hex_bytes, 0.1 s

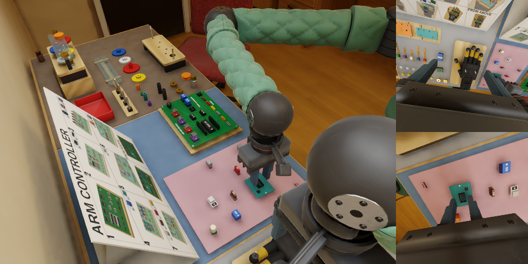R 119 589 422, 0 100 0, -89 0 -46, 27. L 120 395 135, 0 100 0, -46 0 89, 110. Camera 628, -4 71 71, 100 6 0

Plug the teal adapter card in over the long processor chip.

7FF804831800800800C18800801800800800800000
